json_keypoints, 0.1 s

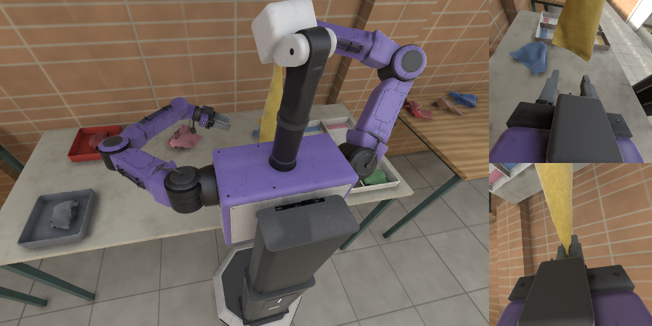R 505 -141 1300, 70 -23 -67, 31 95 -1, 6. L 507 63 1006, -17 -91 -38, -98 19 0, 44. Base. Camera -283 189 1667, 63 -17 -76, -23 -97 3
{"right": {"points": [420.2, -113.0, 1380.7, 500.8, -153.5, 1300.4, 508.8, -128.8, 1300.3]}, "left": {"points": [527.5, 171.6, 1052.3, 475.2, 68.7, 1006.4, 538.1, 56.7, 1006.3]}, "base": [0.0, 0.0, 0.000]}

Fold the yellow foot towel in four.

{"right": {"points": [419.1, -128.4, 1380.2, 506.1, -152.2, 1300.1, 509.3, -128.0, 1300.2]}, "left": {"points": [532.8, 170.2, 1052.4, 478.7, 68.4, 1006.2, 541.4, 55.2, 1006.2]}}
